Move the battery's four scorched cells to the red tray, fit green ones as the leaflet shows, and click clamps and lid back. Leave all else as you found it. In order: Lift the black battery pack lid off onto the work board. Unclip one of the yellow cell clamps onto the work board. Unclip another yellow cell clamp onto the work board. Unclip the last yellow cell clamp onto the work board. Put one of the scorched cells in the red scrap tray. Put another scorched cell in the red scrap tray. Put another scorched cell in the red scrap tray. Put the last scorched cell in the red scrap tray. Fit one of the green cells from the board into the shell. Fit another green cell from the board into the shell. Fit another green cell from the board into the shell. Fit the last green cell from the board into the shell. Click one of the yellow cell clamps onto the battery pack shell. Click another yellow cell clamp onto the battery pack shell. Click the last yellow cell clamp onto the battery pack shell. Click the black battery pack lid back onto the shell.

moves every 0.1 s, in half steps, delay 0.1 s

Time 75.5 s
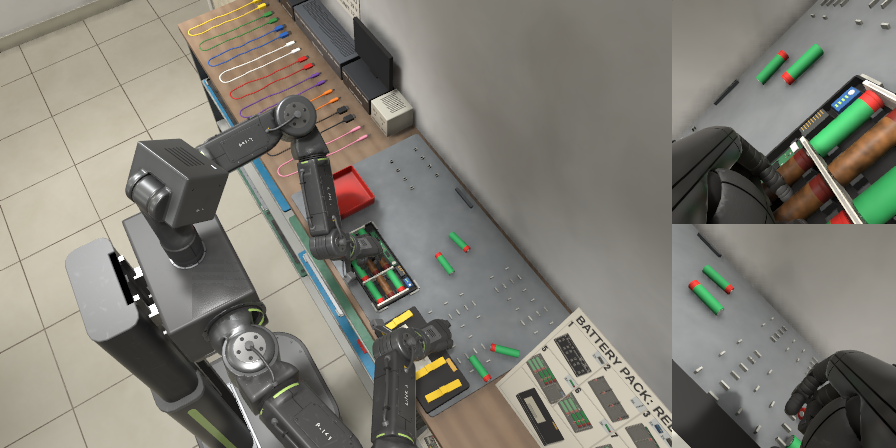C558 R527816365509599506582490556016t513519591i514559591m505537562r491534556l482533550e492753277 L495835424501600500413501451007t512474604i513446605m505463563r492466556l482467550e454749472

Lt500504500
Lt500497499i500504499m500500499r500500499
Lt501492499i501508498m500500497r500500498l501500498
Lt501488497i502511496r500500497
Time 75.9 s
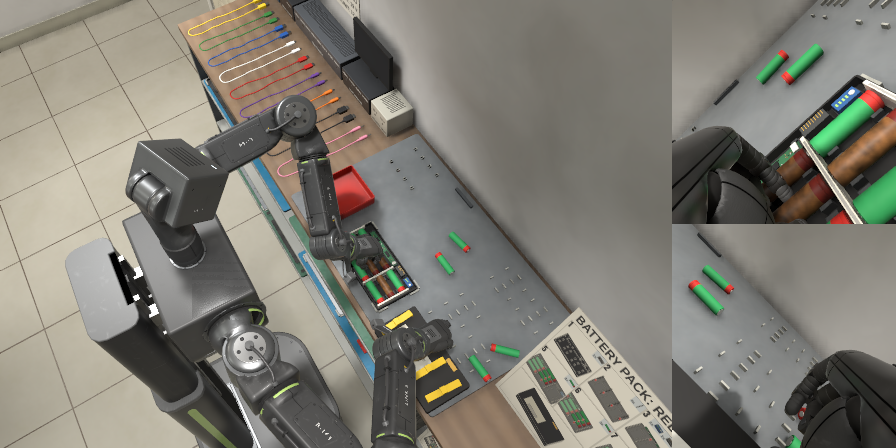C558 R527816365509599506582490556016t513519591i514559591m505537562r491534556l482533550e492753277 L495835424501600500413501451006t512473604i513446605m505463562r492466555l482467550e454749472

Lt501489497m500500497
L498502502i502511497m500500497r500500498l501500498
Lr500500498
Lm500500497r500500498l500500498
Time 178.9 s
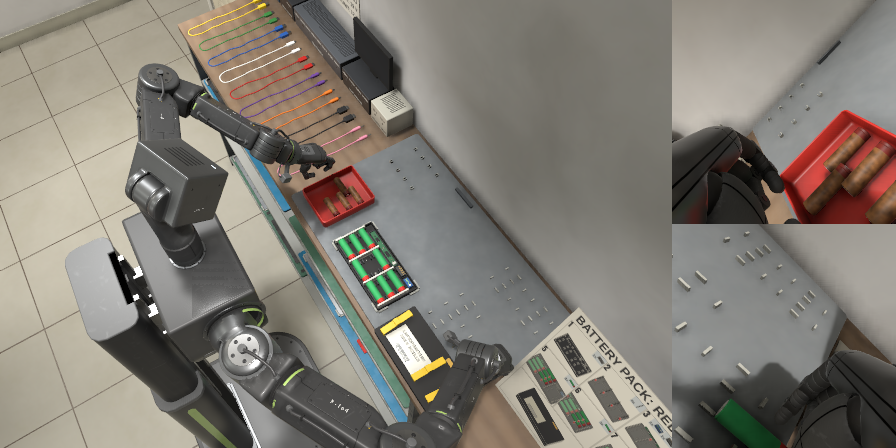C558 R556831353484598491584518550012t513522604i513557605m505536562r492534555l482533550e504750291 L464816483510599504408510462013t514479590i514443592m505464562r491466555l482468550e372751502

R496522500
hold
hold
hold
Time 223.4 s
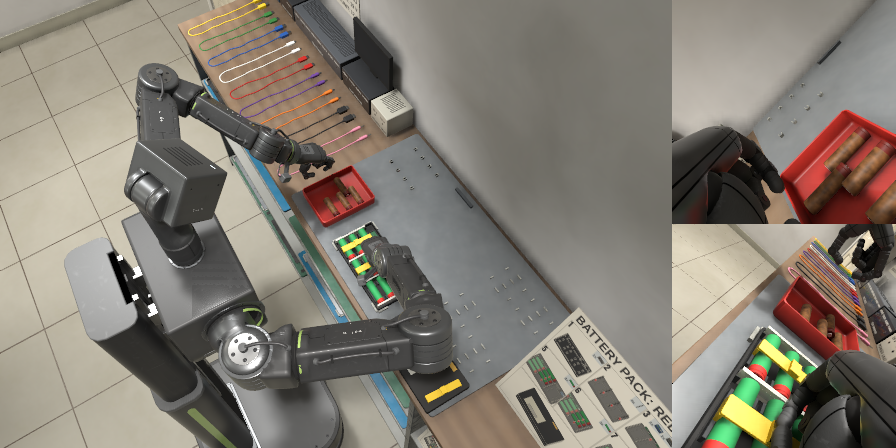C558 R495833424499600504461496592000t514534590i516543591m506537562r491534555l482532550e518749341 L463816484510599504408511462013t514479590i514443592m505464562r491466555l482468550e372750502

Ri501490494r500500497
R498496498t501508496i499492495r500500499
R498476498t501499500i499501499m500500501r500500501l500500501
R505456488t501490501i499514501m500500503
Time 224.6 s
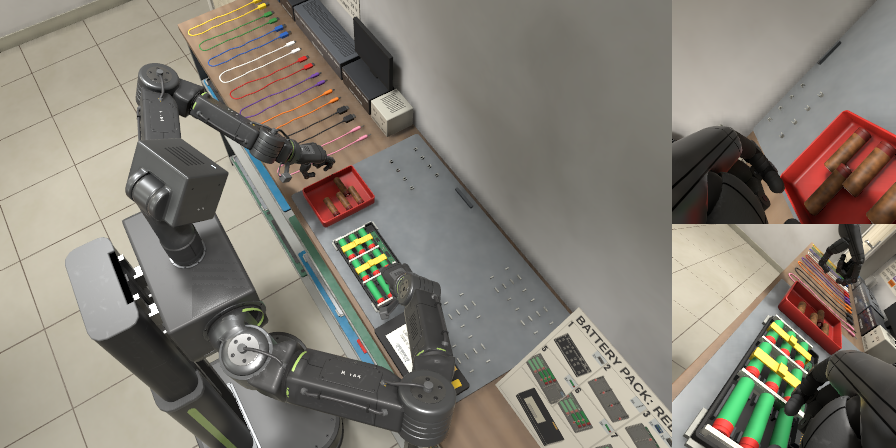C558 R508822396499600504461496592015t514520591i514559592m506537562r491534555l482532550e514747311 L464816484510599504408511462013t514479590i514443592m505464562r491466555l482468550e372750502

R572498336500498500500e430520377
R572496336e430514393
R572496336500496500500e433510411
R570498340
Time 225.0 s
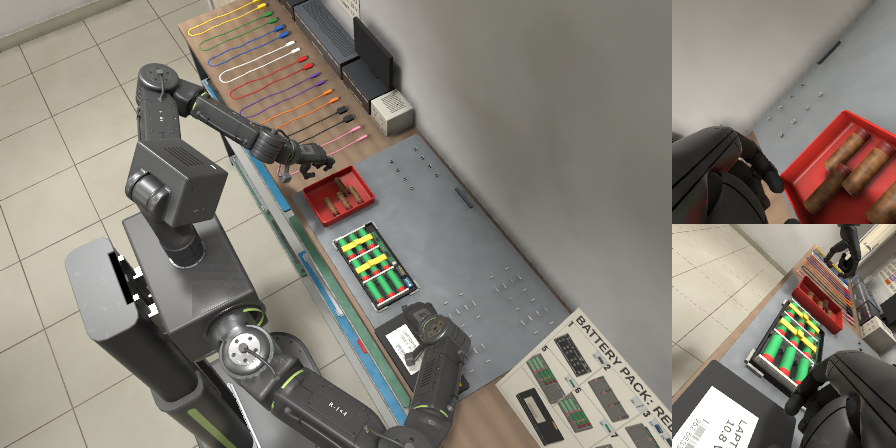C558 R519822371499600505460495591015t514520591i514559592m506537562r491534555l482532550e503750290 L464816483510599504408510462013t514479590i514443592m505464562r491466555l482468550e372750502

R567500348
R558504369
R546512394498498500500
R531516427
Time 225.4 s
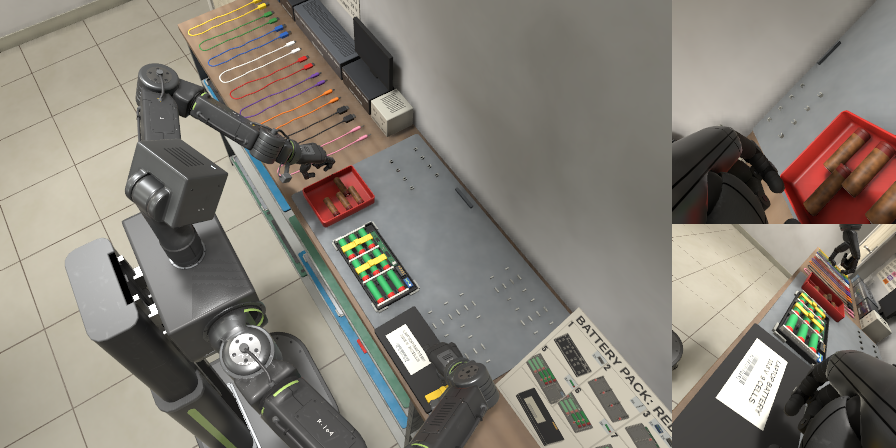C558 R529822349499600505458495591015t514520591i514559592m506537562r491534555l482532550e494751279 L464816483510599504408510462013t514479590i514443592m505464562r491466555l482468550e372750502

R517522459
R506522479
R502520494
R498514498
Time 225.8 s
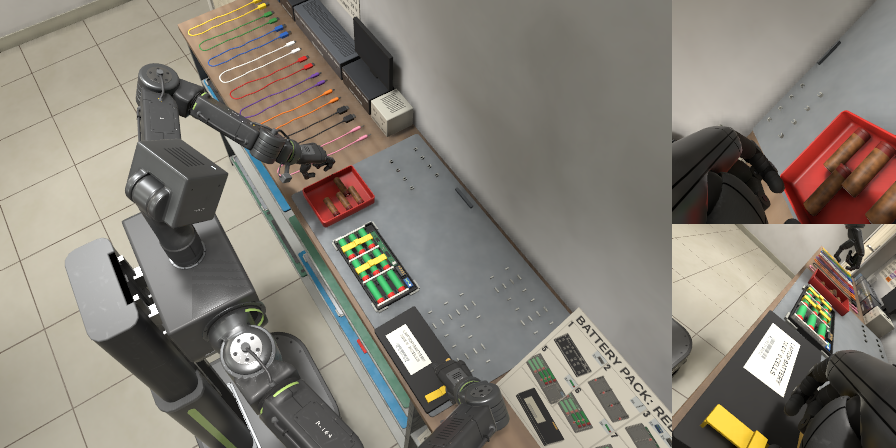C558 R533825342499600505458495591015t514520591i514559592m506537562r491534555l482532550e493752278 L464816483510599504408510462013t514479590i514443592m505464562r491466555l482468550e372750502

R498508500
hold
hold
hold
hold
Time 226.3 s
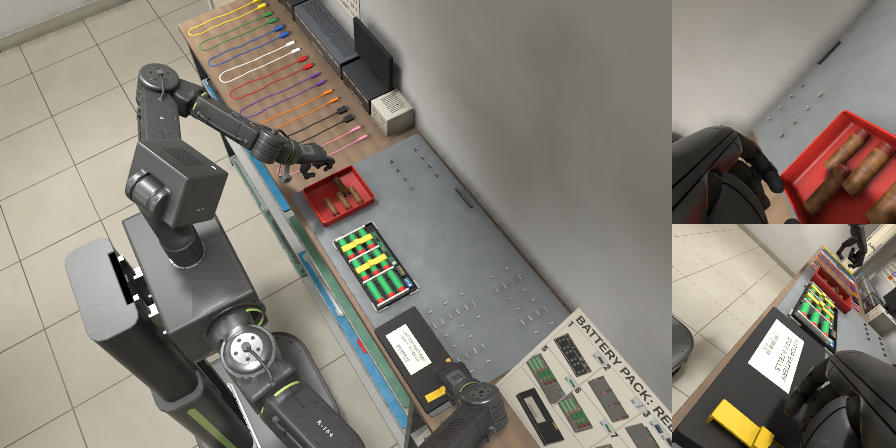C558 R533827342499600504458496591015t514520591i514559592m506537562r491534555l482532550e493753278 L464816483510599504408510462013t514479590i514443592m505464562r491466555l482468550e372750502

hold
hold
R496498500
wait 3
R500512500
R500524502
R500534502498500502500
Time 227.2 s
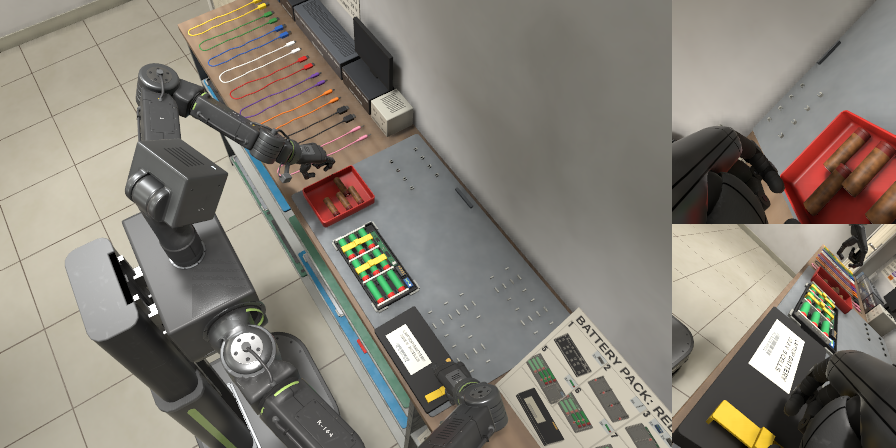C558 R532828342499600504458496591015t514520591i514559592m506537562r491534555l482532550e493753278 L464816483510599504408510462013t514479590i514443592m505464562r491466555l482468550e372750502

R500534502
R500524502
R498514500500498500500
hold
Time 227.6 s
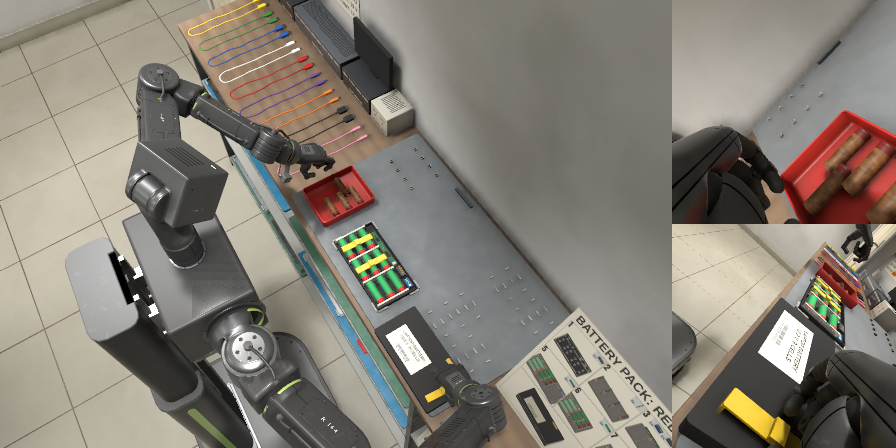C558 R533833342498600504458496591015t514520591i514559592m506537562r491534555l482532550e495754281 L464816483510599504408510462013t514479590i514443592m505464562r491466555l482468550e372750502

hold
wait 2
Rt501505500i501495500
hold
Rt500505500i501495500
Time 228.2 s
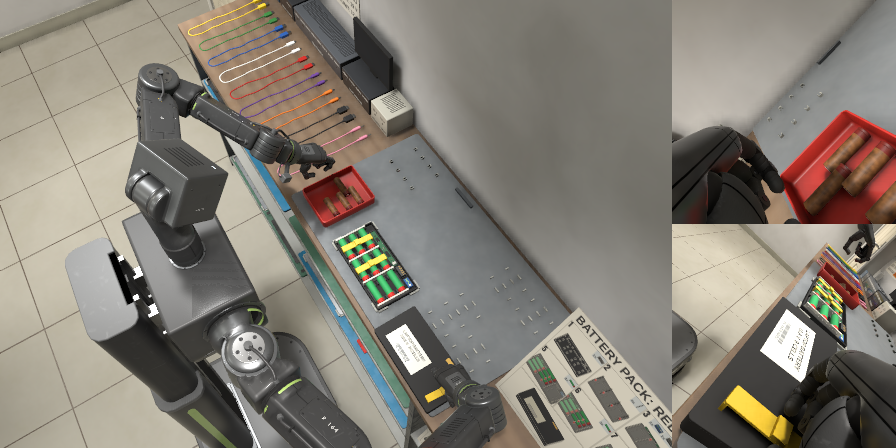C558 R533833342498600504457496590014t514521591i514558592m506537562r491534555l482532550e496754281 L464816483510599504408510462013t514479590i514443592m505464562r491466555l482468550e372750502

Ri501495500
Ri500495500
Rt500501500i500495500
Rt500500499i500498499
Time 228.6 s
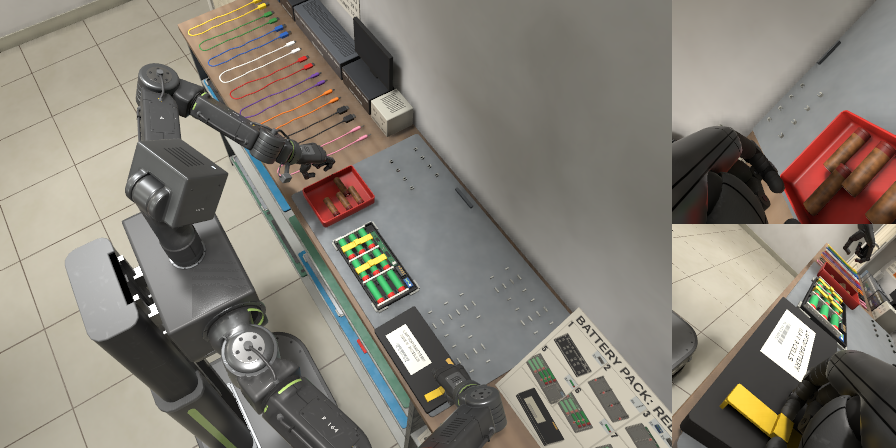C558 R533833342498600504457496590006t514525591i515552592m506537562r491534555l482532550e496754281 L464816483510599504408510462013t514479590i514443592m505464562r491466555l482468550e372750502

Rt500505497i501494496m500500498r500500498l500501499
Rt501510495i502491494m500500497l501500498
Rt501511494i502491494r500500497
R498496500t502512495i502489495m500500497l501500498
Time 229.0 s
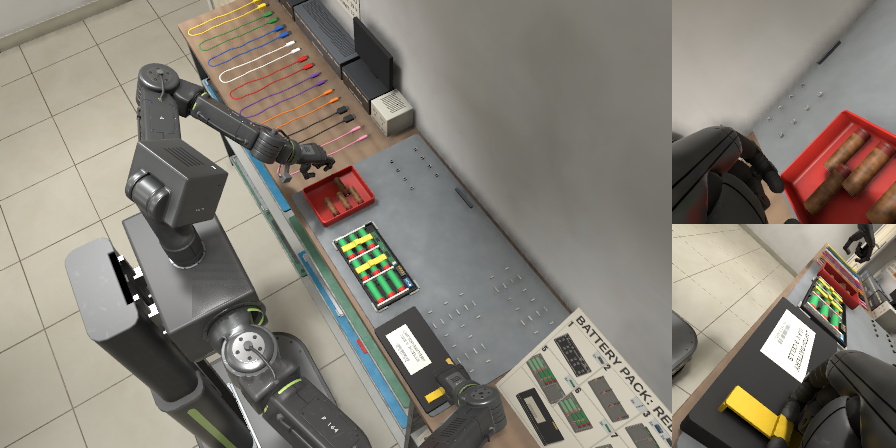C558 R533833342498600504457496590005t514526590i515550591m506537561r491534554l482533549e496754281 L464816483510599504408510462013t514479590i514443592m505464562r491466555l482468550e372750502

R498492500m500500497r500500498l500500498
R498482500r500500498l500500498
R498470500m500500497r500500498l500500498
R498462500
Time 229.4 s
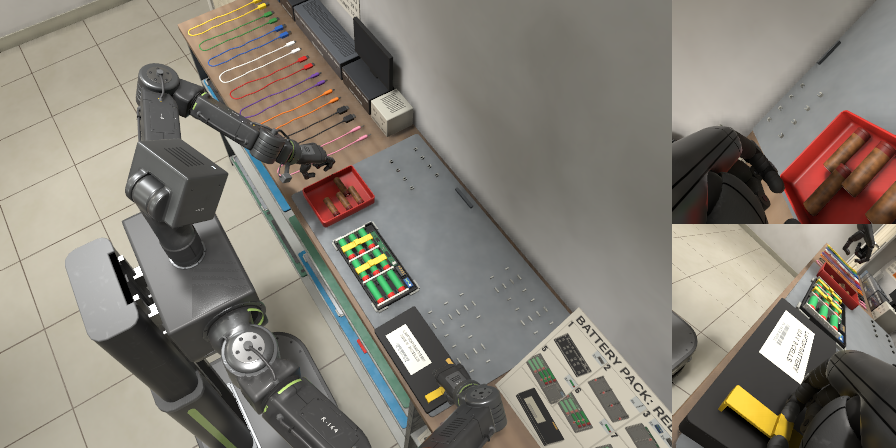C558 R533832342498600504457496590004t515526590i515549591m506537557r492534552l482533546e495754281 L464816483510599504408510462013t514479590i514443592m505464562r491466555l482468550e372750502

R498460498m500500498r500500498l500501498
R498468498m500500498r500500498
hold
hold
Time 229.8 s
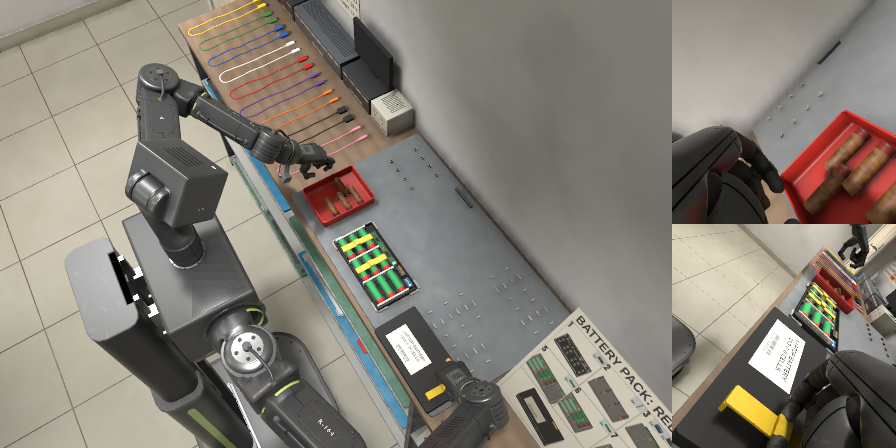C558 R533827342498600504457496590004t515526590i515549591m506537555r492534549l482534544e494753279 L464816483510599504408510462013t514479590i514443592m505464562r491466555l482468550e372750502

R498496500m500501499r500501499l500501499
hold
hold
R488498523e511494507
R476498550r500501499
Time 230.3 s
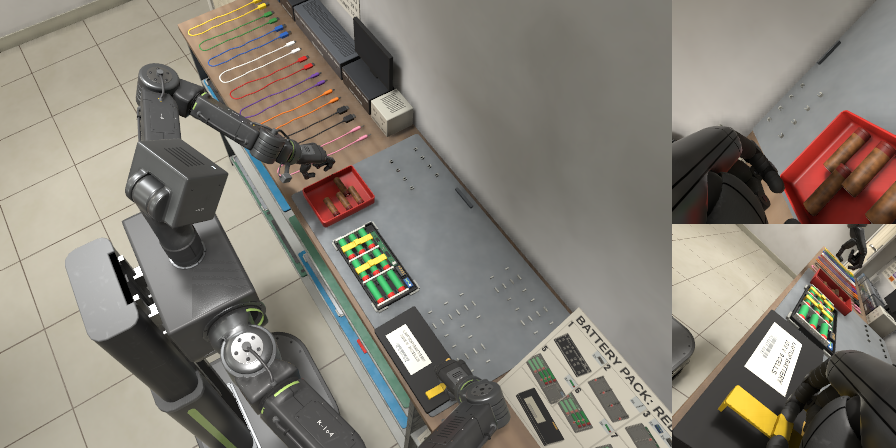C558 R533825342498600504457496590005t515526590i515549591m506538553r492535548l482535543e494753279 L464816483510599504408510462013t514479590i514443592m505464562r491466555l482468550e372750502

R462498585502500502500
R450498610502498504500
R440498631
R433498644502498504500e555498568
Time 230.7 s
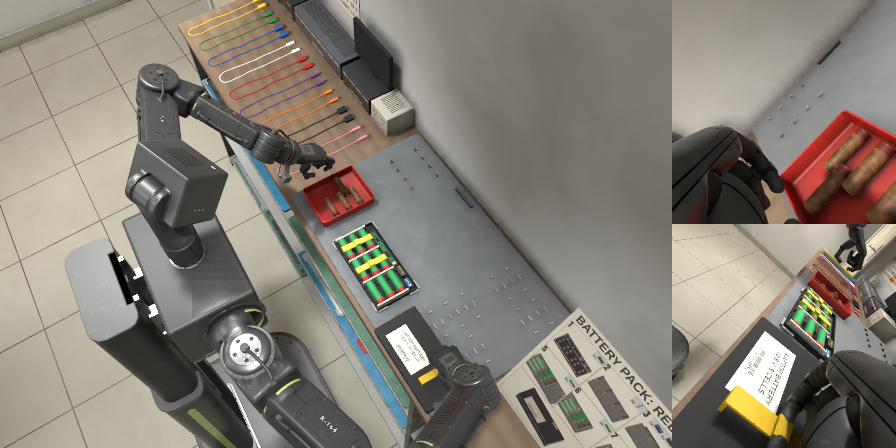C558 R528825353497600504457495590005t515526590i515549591m506538553r492535547l482535543e497752282 L464816483510599504408510462013t514479590i514443592m505464562r491466555l482468550e372751502

R429498650504498504500e560494582
R427498652504498504500
R427498654504498504500
R427498652504498504500e557498614
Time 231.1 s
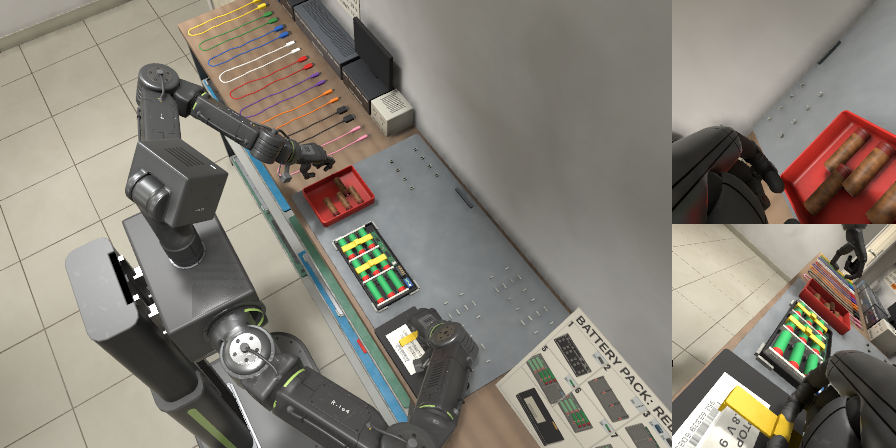C558 R519826375495600505456494590005t515526590i515549591m506538553r492535547l482535543e506751293 L464816483510599504408510462013t514479590i514443592m505464562r491466555l482468550e372750502

R431498646504498504500e551496622
R438498633504498504500e541498617
R450506608e530502602
R464514579e520508581
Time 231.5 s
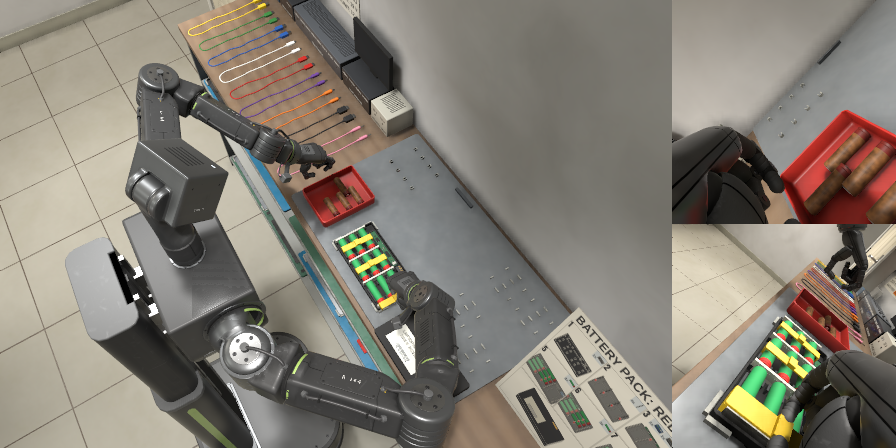C558 R508826398493600506455492589005t515526590i515549591m506538553r492535547l482535543e514751311 L464816484510599504408510462013t514479590i514443592m505464562r491466555l482468550e372750502

R478522548 Le502500500
R490526523
R495522508502500500500
R498518500
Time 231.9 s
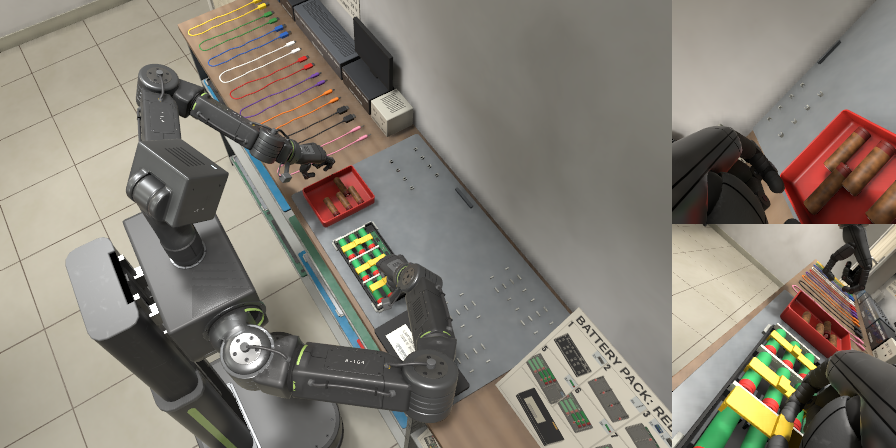C558 R504828409492599506455491589005t515526590i515549591m506538553r492535547l482535543e517751321 L463816484510599504408510462013t514479590i514443592m505464562r491466555l482468550e372751502

R500510498
hold
hold
hold
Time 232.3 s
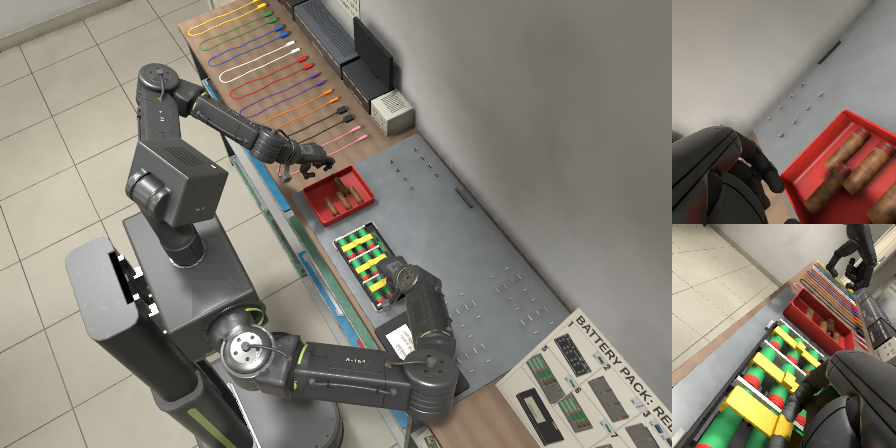C558 R504831409492599507455490589005t515526590i515549591m506538553r492535547l482535543e517753322 L464816484510599504408510462013t514479590i514443592m505464562r491466555l482468550e372751502

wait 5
R500506496
R500514494
R500518496
R500518496
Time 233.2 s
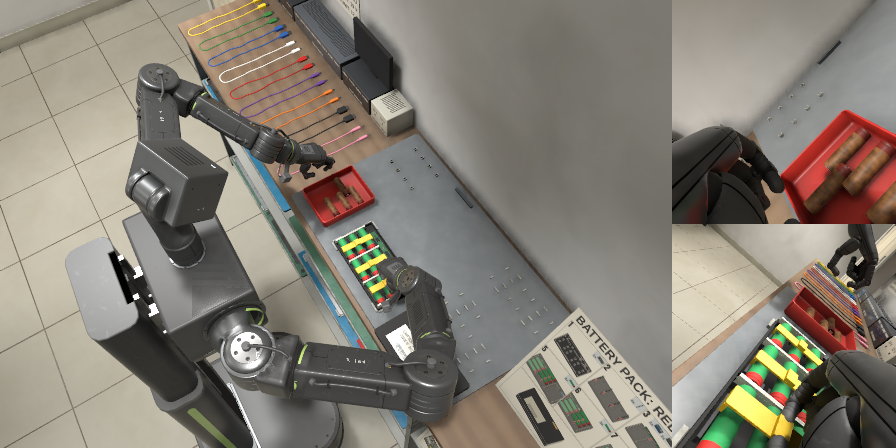C558 R504832409492599507455490589005t515526590i515549591m506538553r492535547l482535543e517754322 L463816484510599504408510462013t514479590i514443592m505464562r491466555l482468550e372751502

R500516498
R500514498
R500512498
R500510498
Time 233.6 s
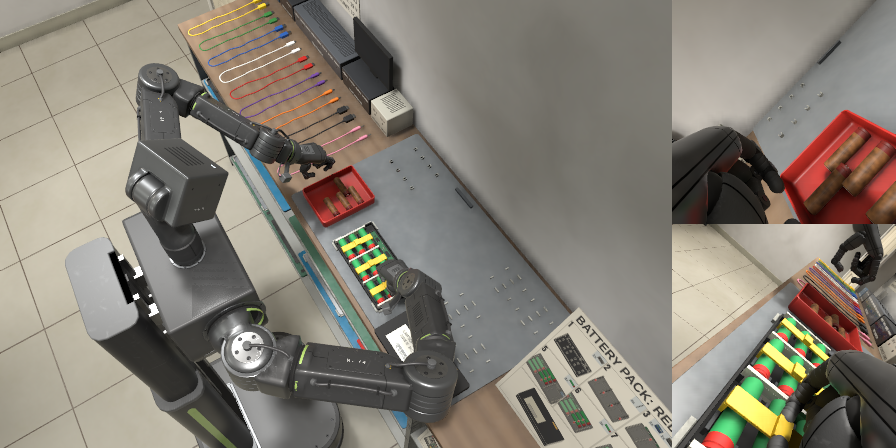C558 R504835408492599507455490589005t515526590i515549591m506538553r492535547l482535543e517756322 L464816484510599504408510462013t514479590i514443592m505464562r491466555l482468550e372751502

hold
R498506498t501510496i502489493r500501500
hold
hold
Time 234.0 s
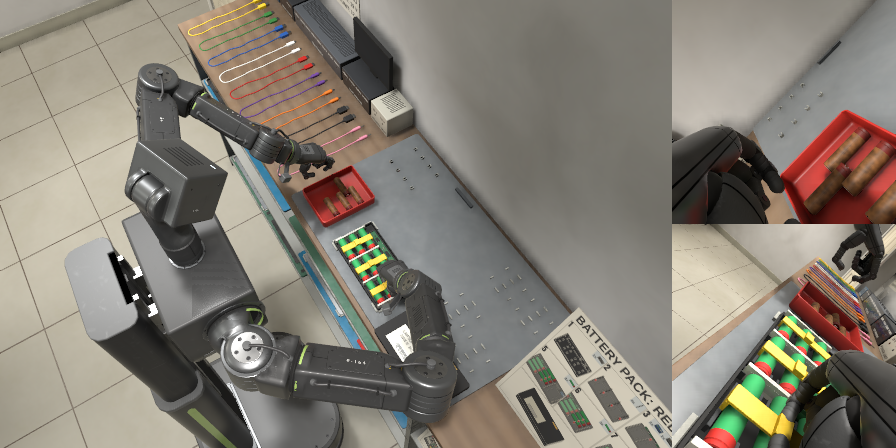C558 R504835408492599507455490589004t515527589i515549591m506538553r492536547l482535543e517756322 L463816484510599504408511462013t514479590i514443592m505464562r491466555l482468550e372750502

R498502498t500505499i501494497
R498500498t500501500i500500501r500499500
Rt500499500i500501500
R498498498t500498500i500501500
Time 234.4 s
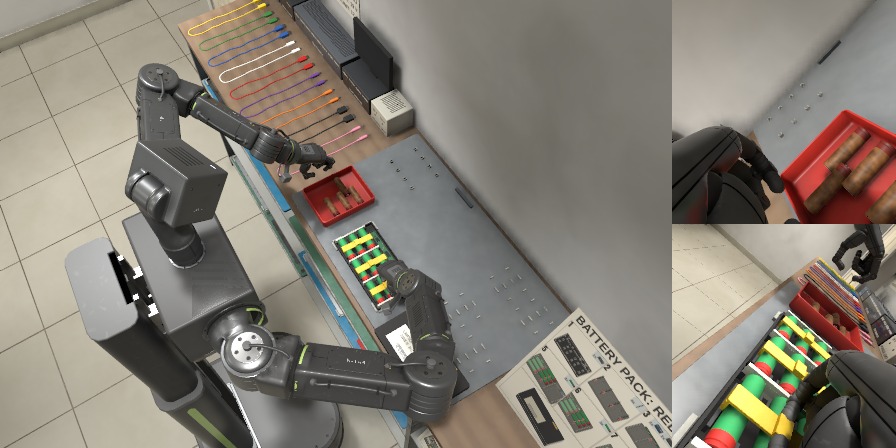C558 R504835408492599507455490589005t515527589i515551592m506538553r492536547l482535543e517756323 L463816484510599504408510462013t514479590i514443592m505464562r491466555l482468550e372751502

R498494498t500497501i500501500
R500486498t500497501i500501500
R500480498t500498500
R500476498i500501500
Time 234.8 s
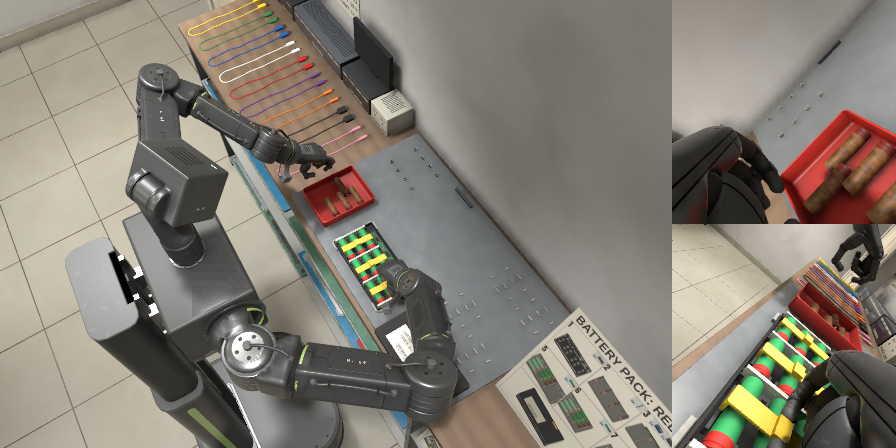C558 R504834408492599507455490589009t515523590i515552592m506538553r492535547l482535543e517756322 L464816484510599504408510462013t514479590i514443592m505464562r491466555l482468550e372751502

R498480498t500501500i499503500m500499504r500500501l500500501
Rt500501501m500500505r500499505l500499504
R498494498m500500505
Rm500500505l500499502
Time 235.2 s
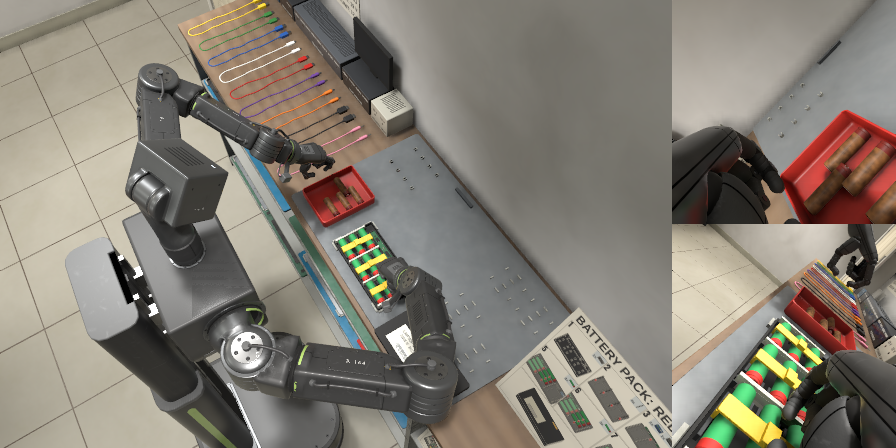C558 R504831408492599507455490589010t514524590i514555592m506537557r492535550l482534545e517754321 L463816484510599504408510462013t514479590i514443592m505464562r491466555l482468550e372751502

Rm500499504l501499503
Rm500499504r500500502
R498498498498502498500t500503500i500497499r500499503l501500503
R498500498495502492500t500505500i501494499l500500502
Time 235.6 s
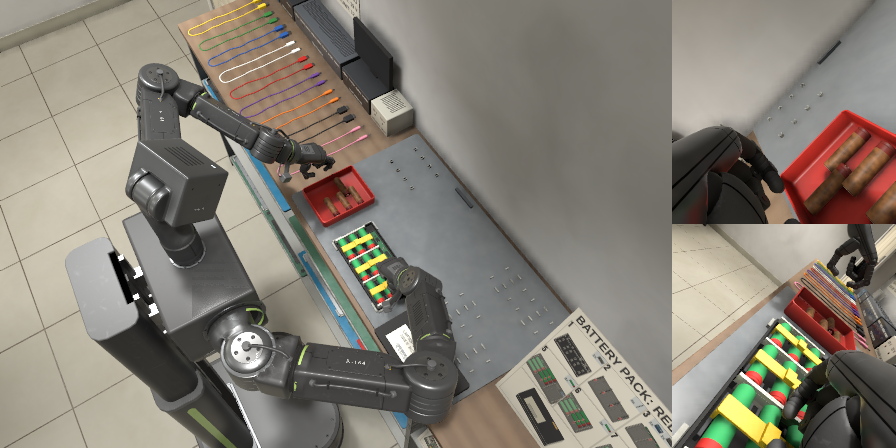C558 R504831408492599507455490589009t514524590i514555592m506536562r492534553l482533549e517754321 L464816484510599504408510462013t514479590i514443592m505464562r491466555l482468550e372751502

R498500498493502486500i501495500
R498500498i500495500
R498502498495500492500i500495500
R498504498i500495500
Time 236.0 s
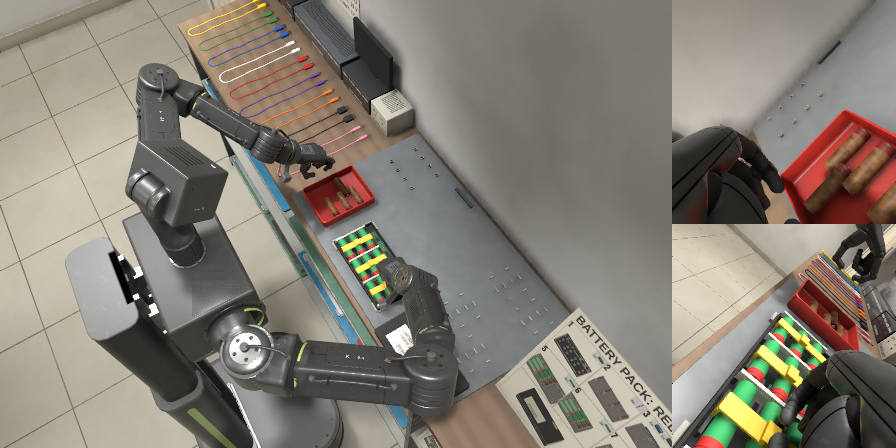C558 R504832408497600504455495589002t514529590i515549592m506536562r492533555l482533550e517751323 L463816484510599504408510462013t514479590i514443592m505464562r491466555l482468550e372751502

R498506498t500502500i501495500
R500508498t500503500i501495500
R498510498t500504500
R498510498t500504500
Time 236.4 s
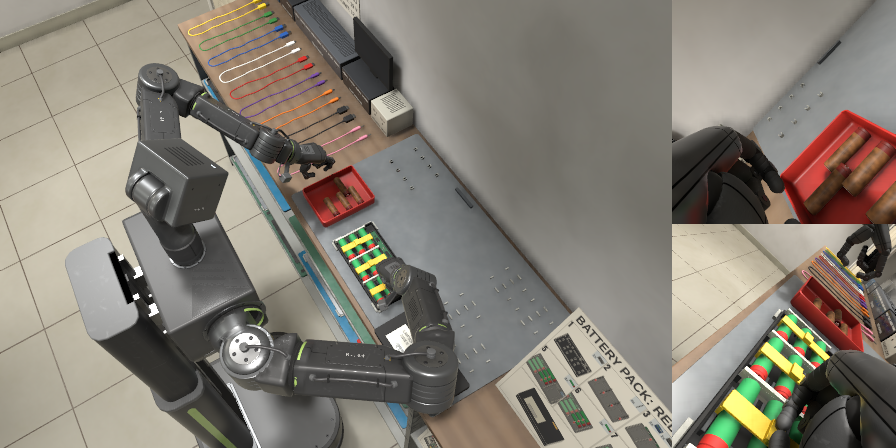C558 R504833408498600503455497589000t514531590i516543592m506536562r492533555l482533550e517750325 L464816484510599504408510462013t514479590i514443592m505464562r491466555l482468550e372751502

R498508498t500504500
Rt500504500
Rt500504500
Rt501503498i501496498m499500499l500500499
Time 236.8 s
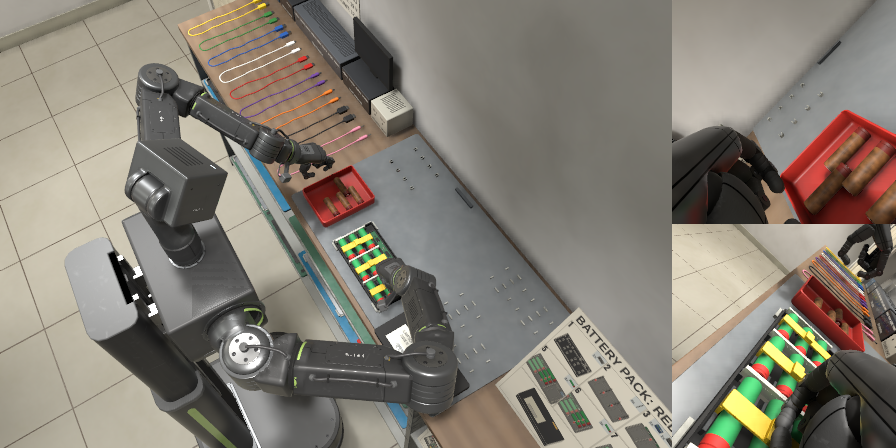C558 R504833408498600503455497589000t514533591i516543592m506536562r492533555l482533550e517751325 L463816484510599504408511462013t514479590i514443592m505464562r491466555l482468550e372750502

Rt501507496i501492495m500500497r500500498l500500498
Rt502511493i502488492l501500498
Rm500500497r500500497l501500498
Rm500500497l501500498
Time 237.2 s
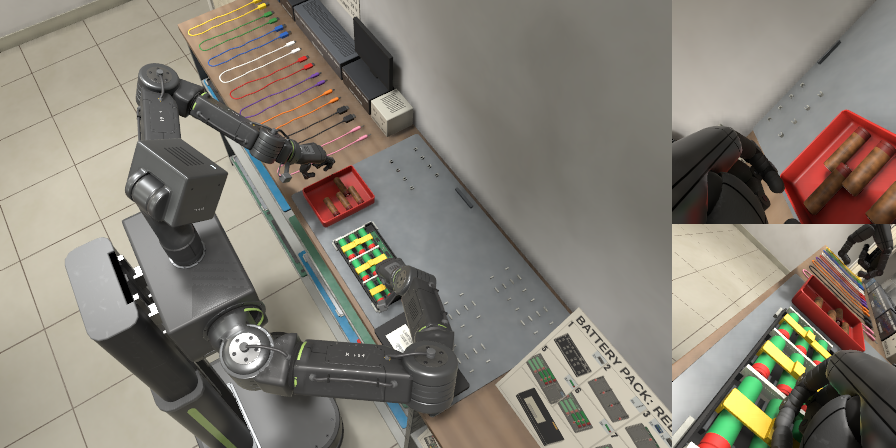C558 R504833408498600503455497589000t514534590i517541591m506536560r492533554l482533548e517751325 L463816484510599504408510462013t514479590i514443592m505464562r491466555l482468550e372751502

Rr500500498 Lt500502504i499497505
Rm500500497r500500498l500500498 Lt500510511i498487512
Rr500500498l500500498 Lt501523514i498476513
Rm500500497r500500498 Lt500527510i500475508
Rr500500498l500500498 Lt500522503i501481500
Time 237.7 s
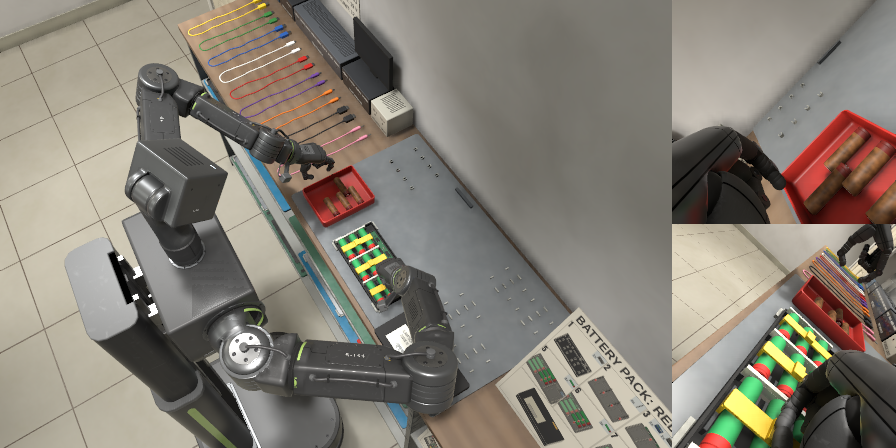C558 R504833408498600503455497589000t514534590i517541591m505537556r492533551l483533546e517751325 L463816484510599504408510462029t514488600i512430603m505464562r491466555l482468550e372751502

Rm500500498l500501498 Lt498511499
Rm500501498r499501498 Lt498505499i500496499
hold
Rl500501499
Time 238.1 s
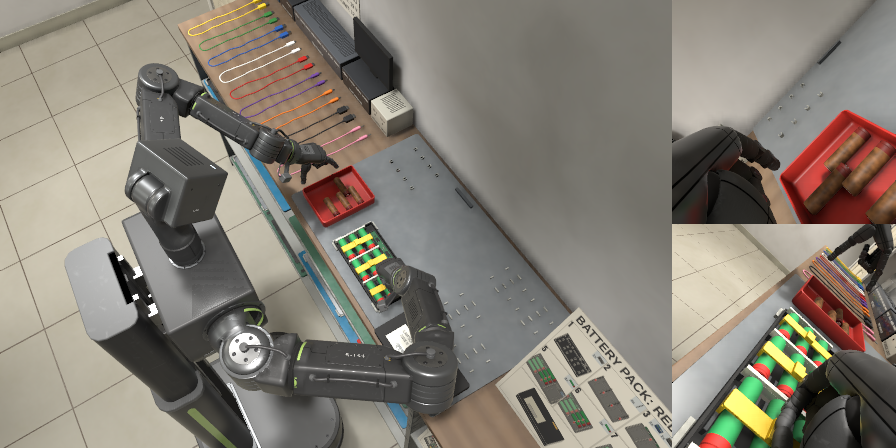C558 R504833408498600503455497589000t514534590i517541591m505537554r492533549l482534544e517751325 L463816484510599504408510462059t513509604i513411604m505464562r491466555l482468550e372751502

Rr500501499
R500490498
R500476498r500501500l500501500e502482498
R498460498i502490493r500501500e500470494 Le504496504
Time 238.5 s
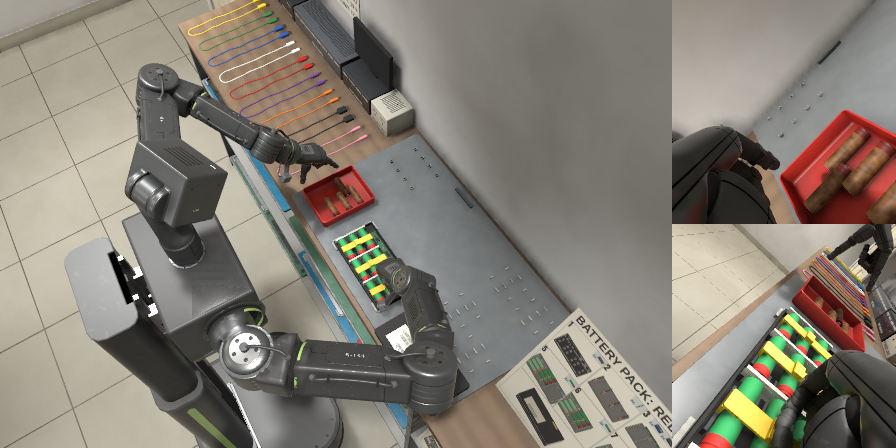C558 R504833408498600503455497589000t514534590i516541591m505538553r492534547l482535543e517751325 L463816484510599504408510462060t513510603i513411604m505464562r491466555l482468550e372751502

R498448496e498464494
R498448496r500501499e497468492
R498454498e497476492
R498468498
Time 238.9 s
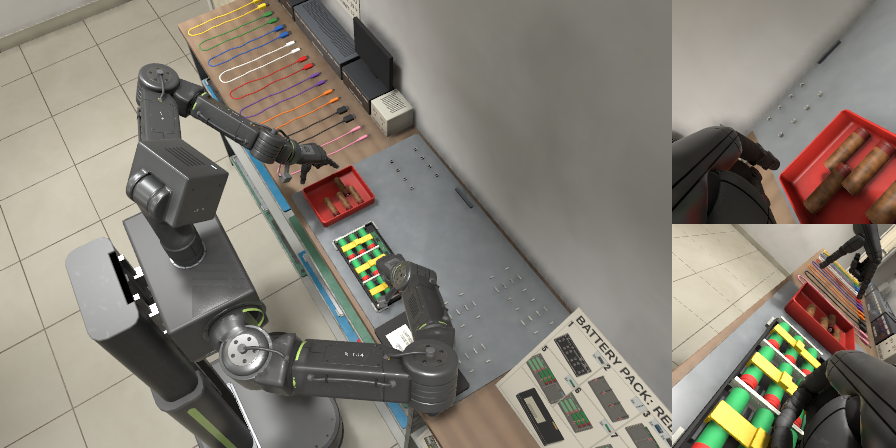C558 R504827408499600503455497589000t514534590i516541591m505538553r492535547l482535543e517746324 L463816484510599504408510462060t512510603i513411604m505464562r491466555l482468550e372751502

hold
hold
hold
hold
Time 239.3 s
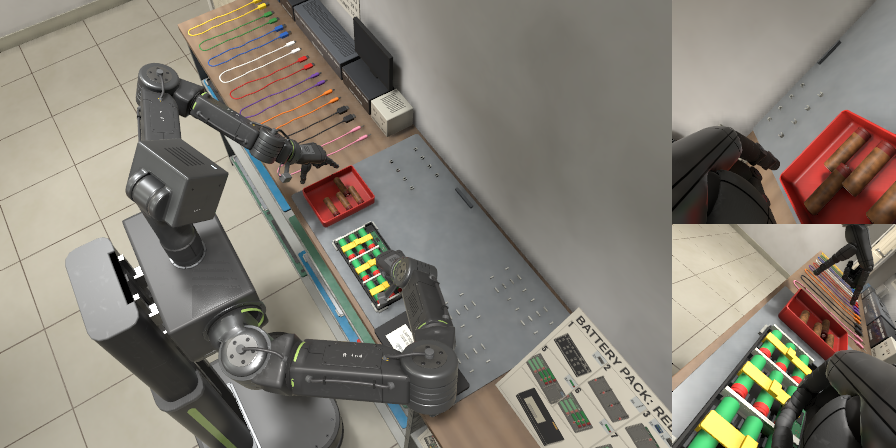C558 R504823408498600503455497589000t514534590i516541591m505538553r492536547l482535543e517744323 L464816484510599504408510462060t512510603i513411604m505464562r491466555l482468550e372750502

hold
Rt502508498i500495500
Rt501496509i497512513m500500503r500500501
Rt500473515i495535515m500499506l500500501
Rt497460512i497542510m500499508r500499504l501498504
Rt499463506i498535501m500500504r500498507l501498505
Rt499477499i501518498m500500504l500499503
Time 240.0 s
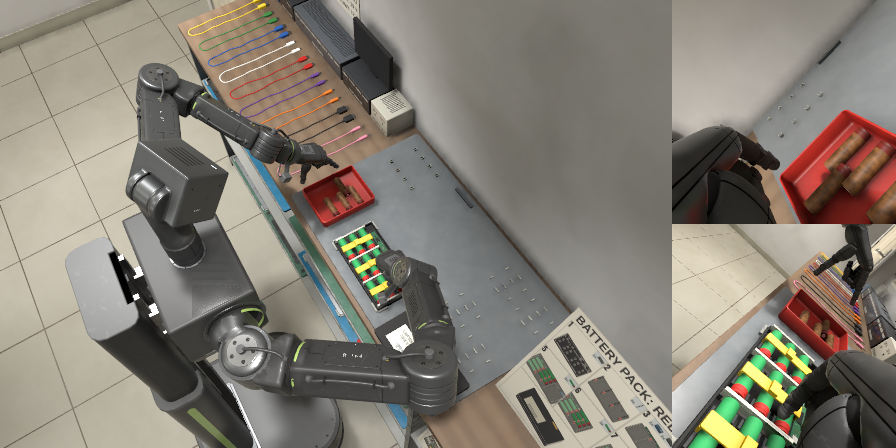C558 R504823408498600503455497589027t514514605i512571607m506537558r492535548l482535544e517744323 L463816484510599504408510462060t513510603i513411604m505464562r491466555l482468550e372750502

Rt500489497i501507498m500500503l500500501
Rr500500502l500500501
Rt500498499
Ri500503499r500500501
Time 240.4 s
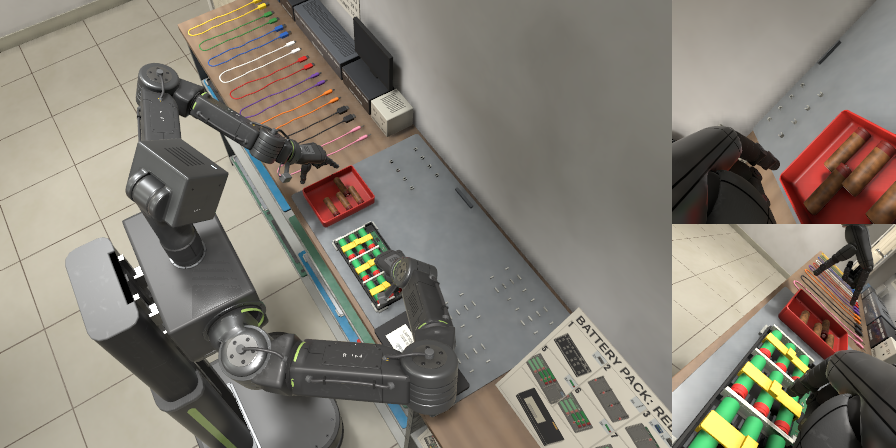C558 R504823408498600503455497589058t512490603i513586605m506536562r492534554l482534547e517744323 L463816484510599504408510462060t512510603i513411604m505464562r491466555l482468550e372750502

Rl500500501
Rl500500501
hold
hold
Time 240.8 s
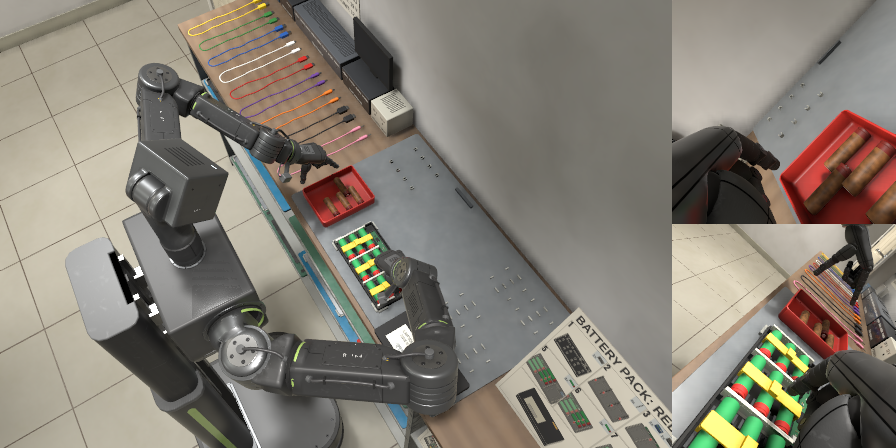C558 R504823408498600503455497589060t513490603i513588604m505536563r492534555l482533549e517744323 L463816484510599504408510462060t512510603i513411604m505464562r491466555l482468550e372750502

Rl500500501
Rt500503501i500499500l500499501 Lt500496501i500501500
R503492490498504500500t500512501i500493501 L506500477498502500500t500489501i500506501
R508482477496510498500t500517501i500488501 L518502448494502498500t500485501i500511501
R518478450492524499500i500490500e488482453 L535504409488504497500t500487500i500515501
R530482423486538499500t500513500e482490423 L549504378484504495500t500489500i500514501
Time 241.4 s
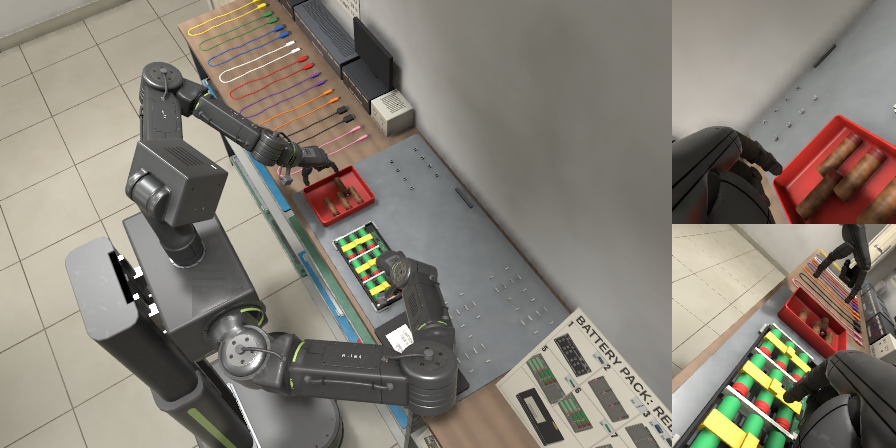C558 R505822406499600502457498590042t513502604i513577607m505537563r492534555l482533550e516743322 L465817480510599502408510462044t513498605i513419605m505464562r491466555l482468550e374750503

R540490395480552502500t500513500i500494499e470506392 L557504355482506495500t500488500i500513500
R549494374476562504500t500513500i500490499e458522375 L564506341480506496500t500486500i500512500
R556498361477570508500t500511500i500489500e446526368 L565506333477506494500t500488500i500511500
R561498353479576514500i500488500e434534367 L565504329477506494500t500501500i500503500
